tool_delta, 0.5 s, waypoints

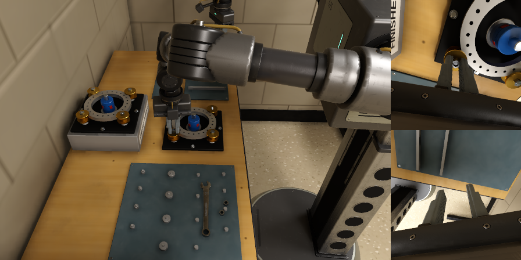R 97 568 1131, 0 100 0, -41 0 91, 36. L -69 672 726, 0 100 0, 99 0 10, 12. Base. Camera 727, 0 68 73, 100 0 0

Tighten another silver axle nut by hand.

R500500500 L500500499500500626488 B500500500
